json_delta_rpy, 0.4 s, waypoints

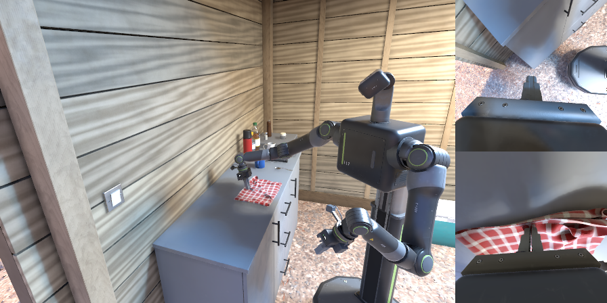R 398 -627 19, -15 21 -97, -83 -56 0, 3. L 498 175 160, 25 -49 -83, -96 1 -29, 0. Camera 1047 769 830, -33 -88 -34, -93 37 -6

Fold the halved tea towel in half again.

{"right": {"position": {"x": -1.6, "y": -0.2, "z": 6.6}, "rotation": {"roll": -0.1, "pitch": -0.1, "yaw": 0.0}, "grip": 0.05}, "left": {"position": {"x": -0.1, "y": 0.0, "z": 0.0}, "rotation": {"roll": -0.1, "pitch": 0.0, "yaw": 0.0}}}
